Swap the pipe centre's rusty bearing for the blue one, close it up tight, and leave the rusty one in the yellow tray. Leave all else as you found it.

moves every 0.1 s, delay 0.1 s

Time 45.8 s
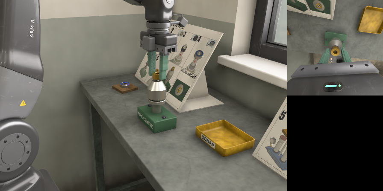C523 R509567443500600500560500420038e447468387

R499500499500528500500
R499499500500536500500
R499499500500544500500
R500500499500549500500
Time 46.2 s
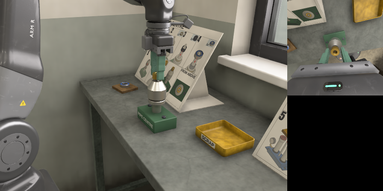C523 R509567443500600500524500403038e447468387

R500500499500552500500
R500500499500552500500
R499499499500552499500
R499499499500552500500
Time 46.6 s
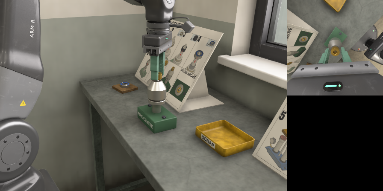C523 R509567443500600500443500418038e447468387

R499499499500552500500
R500500500500552500500
R500500500500552500500
R500499499500552500500
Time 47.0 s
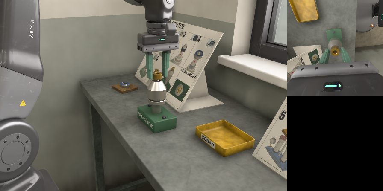C523 R509567443500600500404500471038e447468387

R499499499500552500500
R499499499500551500500
R499500499500551500500
R500500499500552500500
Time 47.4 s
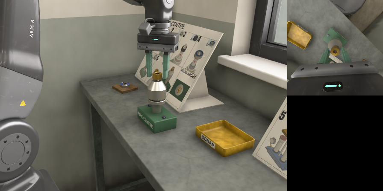C523 R509567443500600500411500545038e447468387

R500499500500552500500
R500499500500552500500
R499499499500552500500
R499500498500552500500
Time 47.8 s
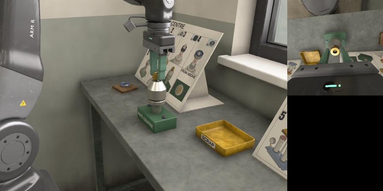C523 R509567443500600500467500594038e448468387

R499499499500552500500
R500499499500552500500
R500499500500552500500
R499500499500552499500
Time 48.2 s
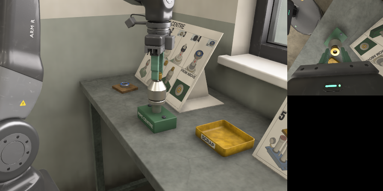C523 R509567443500600500541501591038e448468387

R499500499500552499500
R500499499501552500500
R500499499501552500500
R500499499500547500500
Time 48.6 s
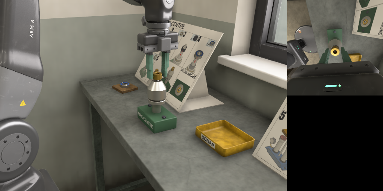C523 R509567443500600500593500537038e447468387

R499500500500540500500
R499500500500532500500
R499500499500524500500
R500499499500517500500
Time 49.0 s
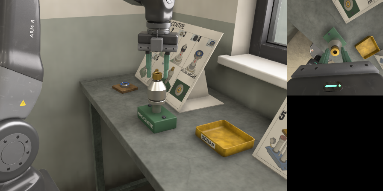C523 R509567443500600500596500473038e447468387

R500499499500512500500
R499500499500507500500
R499500499
hold
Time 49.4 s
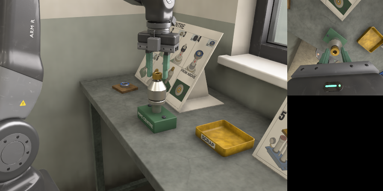C523 R509567443500600500591500459038e448468387

R500499500500500499462
hold
hold
hold
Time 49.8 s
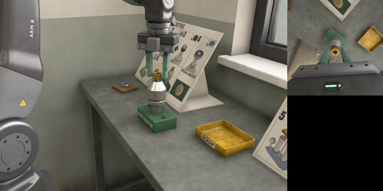C523 R509567443500600500591500458038e447468387

hold
hold
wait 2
R500499498500497500500
R500499498500493500500
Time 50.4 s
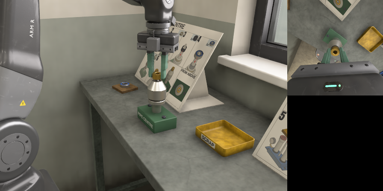C523 R509567443500600500591500459028e447468387

R500498498500488500500
R500498499500482500500
R500497499500475500500
R500498499500469500500
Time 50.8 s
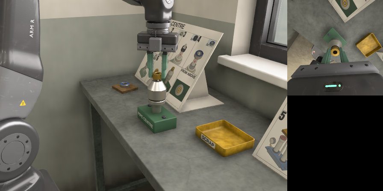C523 R509567443500600500598500479028e447468387

R500498499500463500500
R500498499500458500500
R500498499500455500500
R500497498500455500500
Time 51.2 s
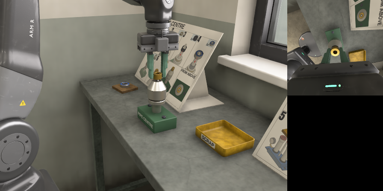C523 R509567443500600500594500534028e447467387

R500498498500455500500
R501498498500455500500
R501498499500455500500
R501498499499455500500
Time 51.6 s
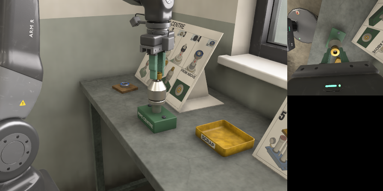C523 R509567443500600500546500589028e447467387

R501498499500455500500
R501498499500455500500
R500499499500455500500
R501500499500455499500
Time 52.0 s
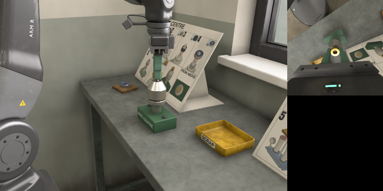C523 R509567443499600500489500599028e447467387

R501499499500455499500
R501499499500455500500
R500499499500455500500
R500499499500455499500
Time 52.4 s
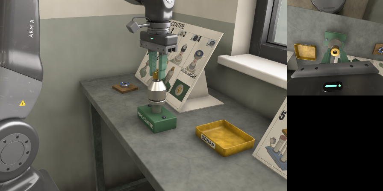C523 R509567443499600500425499566028e447468387

R500499500500455499500
R500499500500455500500
R500500499500455500500
R500500499500455500500
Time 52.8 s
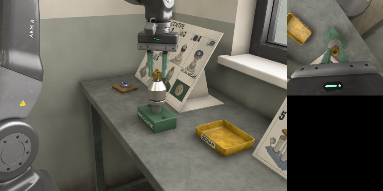C523 R509566443500600500401500513028e447468387

R500499499500455500500
R500499500500455500500
R500499500500455500500
R500500500500455500500
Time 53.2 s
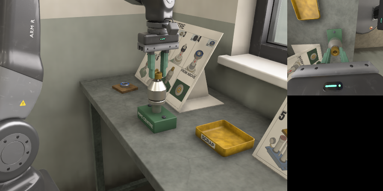C523 R509567443499600499414499449028e448468387

R500500500501456500500
R500499500501456500500
R500499500501455499500
R499499499500455499500
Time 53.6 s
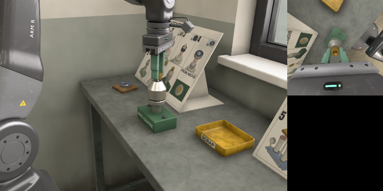C523 R509567443500600500463499407028e448468388

R499499499500455500500
R500499499500456500500
R500499499500460500500
R499499499500465500500
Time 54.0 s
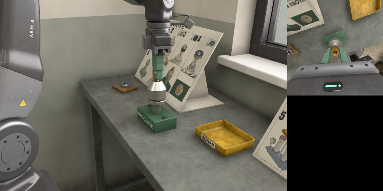C523 R509567443500600500527500404028e447468387

R499499499500472500500
R499499499500479500500
R500499499500486500500
R500498499500491500500
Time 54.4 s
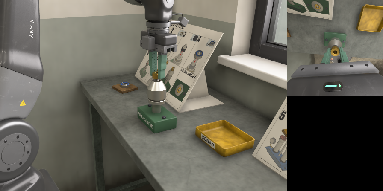C523 R509566443500600500561499420028e447467387

hold
R499499499500499500500
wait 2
R500498499
R500497499
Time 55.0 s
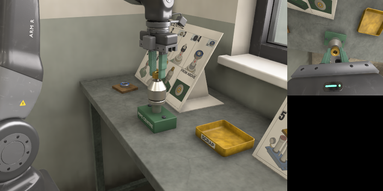C523 R509566443500600500565499424028e447467387

R500496499
R500495499
R499494500
R499495500
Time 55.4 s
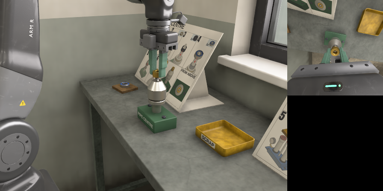C523 R510565443500600500565500424028e447467387

R500495499
R500495498
R500495499
R499495500
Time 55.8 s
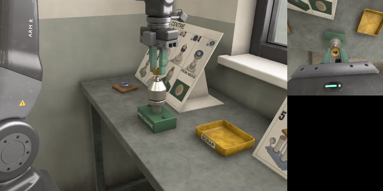C523 R510563443500600500565500424028e447467386

hold
hold
hold
R501499497501503500500
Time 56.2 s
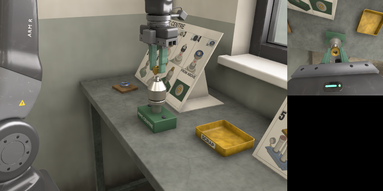C523 R509562443500600500565499424028e446467386

R502498494501507500500
R502498491500512500500
R503498490500516500500
R504497487500518500500
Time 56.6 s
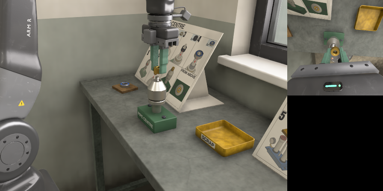C523 R510562440500600500555500416028e446467385

R505496485500519500500
R506497482499519500500
R507498480499519500500
R507499480500519500500
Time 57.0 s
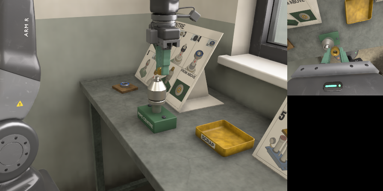C523 R513561434500600500529500404028e446466382

R507500480500518500500
R506502480500518500500
R506504480500519500500
R505506480500519499500
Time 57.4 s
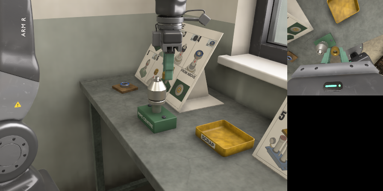C523 R516562425500600500498500400028e445465378

R505507481500518499500
R505509482500518500500
R505510483499519500500
R504512485499519500500
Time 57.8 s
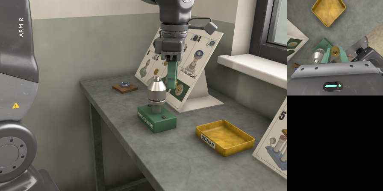C523 R518565418500600500475500403028e446465377

R504513487500518500500
R503515487500518500500
R503516487500519500500
R502517488500519500500
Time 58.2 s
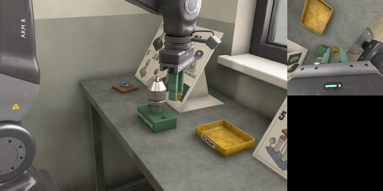C523 R520571412500600500449500414028e448465377

R501517490500519499500
R501518492500518499500
R501518493500518500500
R501519494500519500500
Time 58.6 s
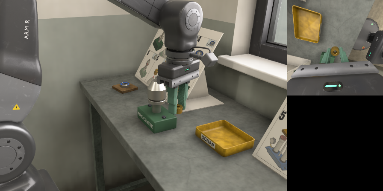C523 R520579408500600500427500431028e451466378

R500519495500519500500
R500519496500518500500
R501520497500518500500
R501520498500519500500
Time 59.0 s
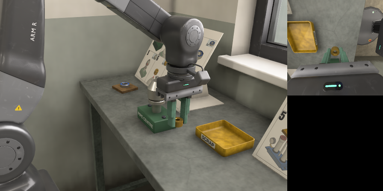C523 R521588406500600500411500454028e455468380

R500519498500519500500
R499517498500518499500
R499516498500518499500
R499513499500519500500
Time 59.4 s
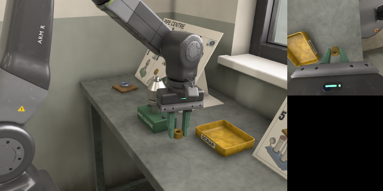C523 R521596406500600500402500480028e460470384

R499511499500518500500
R500508500500514500500
R500506500500509500500
R500502500500505500500
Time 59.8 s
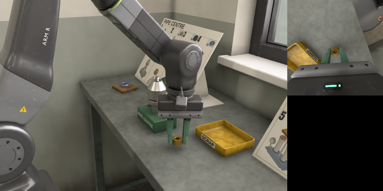C523 R521601406500600500400500503028e464472386

R499500499
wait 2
R499500500
R499502500
R499503500
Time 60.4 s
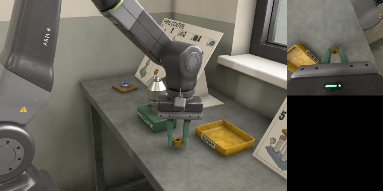C523 R521601406500600500400500506028e465472386

R499504499
R499504499
R499504499
R499504500
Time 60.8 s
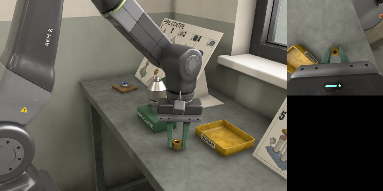C523 R521603405500600499400500506028e466473387

R500503500
hold
hold
R499499499
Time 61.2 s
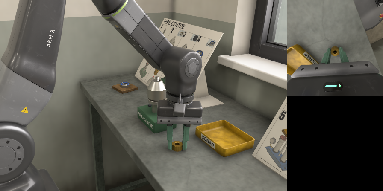C523 R521605405500600499400500506028e467473388

hold
hold
hold
R499500500
hold
hold
R499500499
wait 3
R499499500500500500517
hold
hold
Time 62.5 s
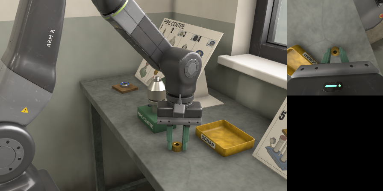C523 R521605405500600500400500506028e467473388

hold
hold
hold
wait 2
R499495500500500500535
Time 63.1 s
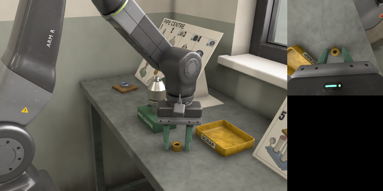C523 R521605405500600500400500506045e467473388

R500489500
R500482500
R499477501
R499471502
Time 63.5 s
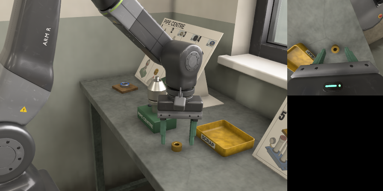C523 R521599406500600500400500506074e464472386

R499467504
R498464506
R497463508
R495462511
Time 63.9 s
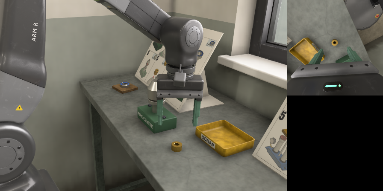C523 R520585408500600500400500506080e456468381

R494463513
R493464515
R493466517
R491469522
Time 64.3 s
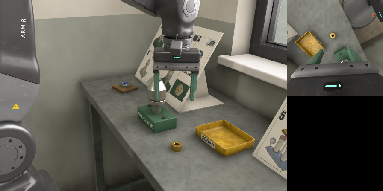C523 R518570414500600499400500506080e448465377

R491472526
R490477529
R489484531
R488495534
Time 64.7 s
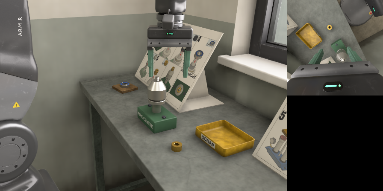C523 R514559425500600499400500506080e444465377

R488506534501500500500
R489518529
R492527522
R495532515
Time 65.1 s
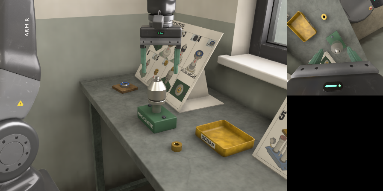C523 R510563439500600500400500506080e445466383

R497532510
R498529505
R498524502
R498519500
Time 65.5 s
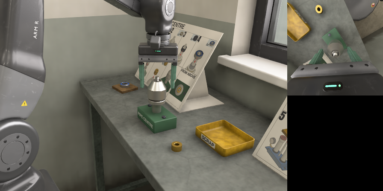C523 R509576443500600500400500506080e450469390

R499513500
hold
R500502499
hold
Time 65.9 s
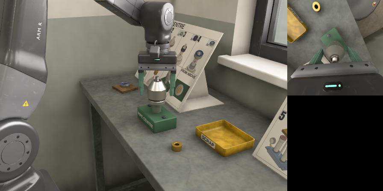C523 R509581443500600500400500506080e451470393

hold
R499499499
hold
R499499499500500500460
R500499499500500500460
R500499499500500500460
hold
R499499500500500500460
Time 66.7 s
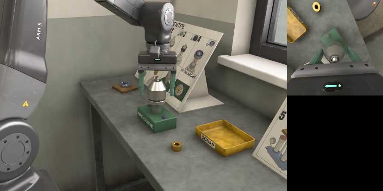C523 R509581443500600500400500506074e451470393

R499499500500500500460
R499499499500500500490
R499499499500500500490
R499499499500500500490
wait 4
R500498499
R500496499
R500493499
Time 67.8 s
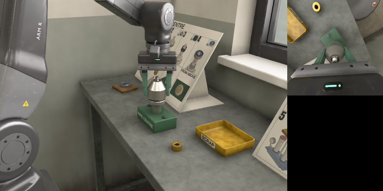C523 R509581443500600500400500506058e451470393

R500490500
R500488500
R500485499
R500484499
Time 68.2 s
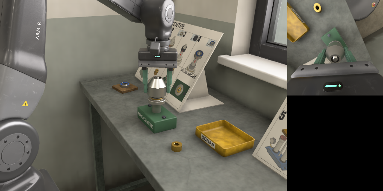C523 R509578443500600500400500506058e451469392

R499485500
R499486500
R499486500
R499486500
